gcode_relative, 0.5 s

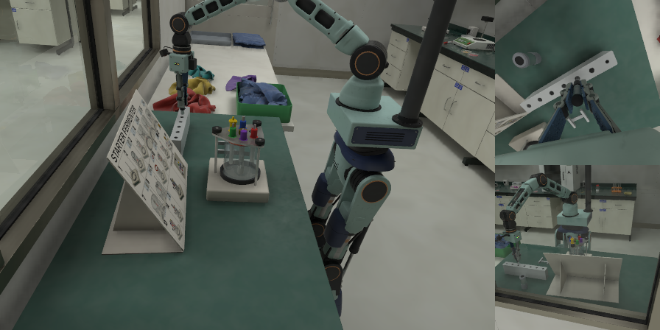R 634 -185 141, 0 0 -100, -26 -96 0, 18. Base. Camera 478 1139 642, -7 -86 -50, -100 4 8

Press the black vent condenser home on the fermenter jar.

G91 G1 X-52.3 Y69.5 Z55.2 A0.1 B-0.3 C-8.6 S0.0
